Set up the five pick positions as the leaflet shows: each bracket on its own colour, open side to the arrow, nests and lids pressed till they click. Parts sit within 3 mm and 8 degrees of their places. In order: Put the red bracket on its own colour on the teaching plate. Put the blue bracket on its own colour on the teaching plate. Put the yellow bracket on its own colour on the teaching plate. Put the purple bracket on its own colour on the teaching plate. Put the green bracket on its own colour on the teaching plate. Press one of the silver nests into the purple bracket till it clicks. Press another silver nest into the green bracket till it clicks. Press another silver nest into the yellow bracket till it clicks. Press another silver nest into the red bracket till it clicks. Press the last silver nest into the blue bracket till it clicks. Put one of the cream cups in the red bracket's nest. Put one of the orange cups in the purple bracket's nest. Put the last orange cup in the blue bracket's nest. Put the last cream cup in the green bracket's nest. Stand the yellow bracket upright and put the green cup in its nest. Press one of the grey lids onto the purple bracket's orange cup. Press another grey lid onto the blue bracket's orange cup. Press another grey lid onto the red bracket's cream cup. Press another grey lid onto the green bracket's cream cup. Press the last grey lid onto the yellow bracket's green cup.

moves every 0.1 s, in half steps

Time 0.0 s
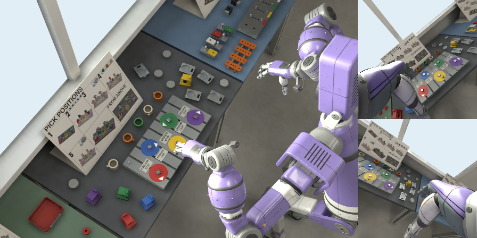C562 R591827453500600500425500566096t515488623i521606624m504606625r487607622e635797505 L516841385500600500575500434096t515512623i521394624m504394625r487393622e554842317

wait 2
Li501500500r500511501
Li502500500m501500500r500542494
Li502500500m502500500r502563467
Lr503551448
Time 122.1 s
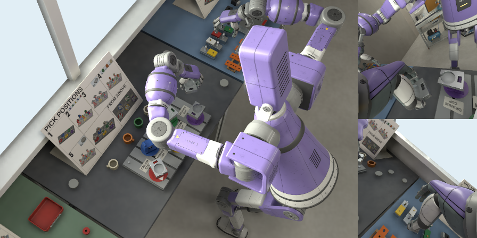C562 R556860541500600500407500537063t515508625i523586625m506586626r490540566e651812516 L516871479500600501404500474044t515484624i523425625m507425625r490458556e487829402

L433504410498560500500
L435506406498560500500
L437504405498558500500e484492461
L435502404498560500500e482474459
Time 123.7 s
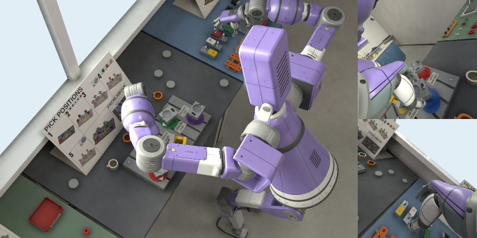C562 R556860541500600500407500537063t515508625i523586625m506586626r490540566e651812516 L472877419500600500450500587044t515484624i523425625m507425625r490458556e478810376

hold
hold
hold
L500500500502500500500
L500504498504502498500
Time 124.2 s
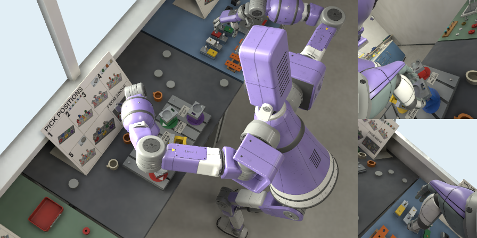C562 R556860541500600500407500537063t515508625i523586625m506586626r490540566e651812516 L472878419500600500450500587044t515484624i523425625m507425625r490458556e478810375

L500506496
L500508498
L500510500
L500510500t504465490m499518494r500499500
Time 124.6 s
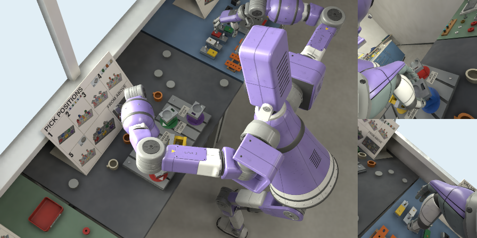C562 R556860541500600500407500537063t515508625i523586625m506586626r490540566e651812516 L472880419501600502451499587044t515484624i523425625m507425625r490458556e478811375

L500508500
L500508500
L500510500
L500510498
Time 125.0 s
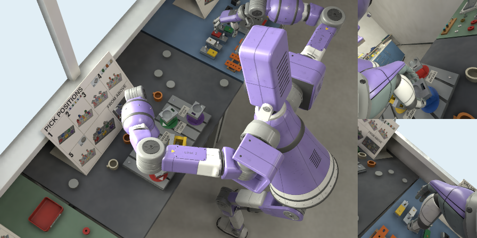C562 R556860541500600500407500537063t515508625i523586625m506586626r490540566e651812516 L472882419501600502451499587044t515484624i523425625m507425625r490457556e478813375

L500510498
L500510500
L500508500
L498508500
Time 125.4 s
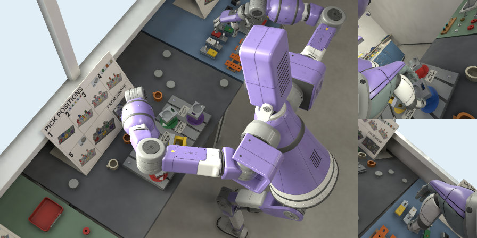C562 R556860541500600500407500537063t515508625i523586625m506586626r490540566e651812516 L473883419501600501451499587044t515484624i523425625m507425625r490457556e478813375

hold
hold
L500502500t502473494i500513498m499513497
L500498500t501491499i500504500m500505499
L500498500t500501500i500499500m500499500
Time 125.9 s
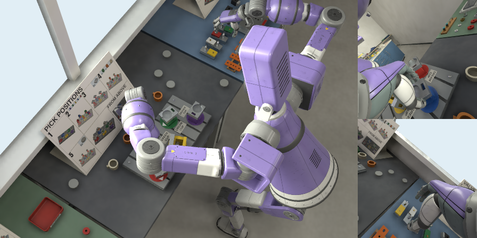C562 R556860541500600500407500537063t515508625i523586625m506586626r490540566e651812516 L473883419501600501451499587045t515485625i523424625m506425625r490457556e478813375

L500496500t500501500i499499500
L500494500t500501500i500498500m500498500
L500492500t500501500i500498500m500498500
L500484500t500505500i500495500m500495500r500501502
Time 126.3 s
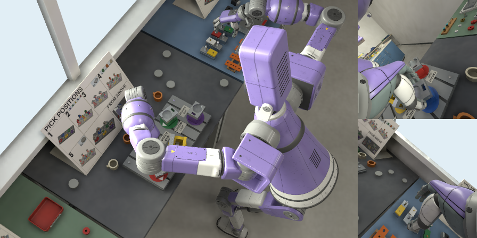C562 R556860541500600500407500537063t515508625i523586625m506586626r490540566e651812516 L472881419501600502451499587050t515487625i523422625m506422625r490457556e478813375

L500474502500498498500t500508500i500491500m500492500r500501505
L499462510500488498500t500506500i500493500r500501505e502478504
L499458520500476500500t500502500r500501506
L496464540500456502500r500501505
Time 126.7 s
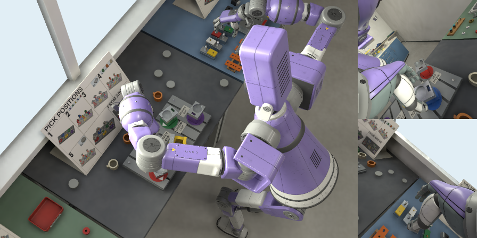C562 R556860541500600500407500537063t515508625i523586625m506586626r490540566e651812516 L472873422501600502440499580064t515493625i523414625m506415625r490459563e479809376

L497478556500436500500t500499500r500501504
L497490562500426500500e504506532
L497496562500426500500e505506526
L497500562500426500500e503510524
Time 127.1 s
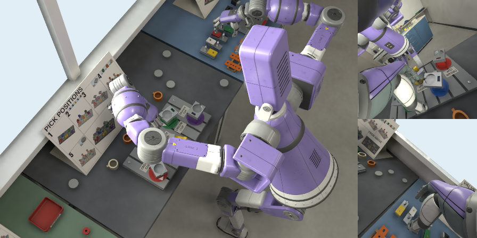C562 R556860541500600500407500537063t515508625i523586625m506586626r490540566e651812516 L472871435500600501408499539063t515493625i523414625m506415625r490459565e479810383

L499502564500426500500e503512516
L497502562500426500500e502508508
L497502562502426500500e500504498
L499504564502426500500e498504494
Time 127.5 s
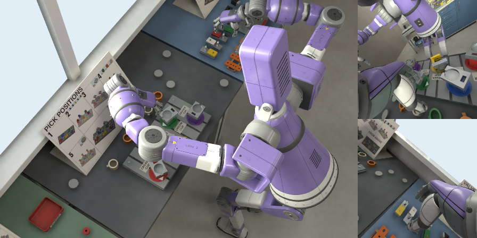C562 R556860541500600500407500537063t515508625i523586625m506586626r490540566e651812516 L471871448500600501401500485063t515493625i523414625m506415625r490459565e480812385

L499506564502426500500e499502488
L497510562500424500500
L495514558500426500500
L497534550502436500500
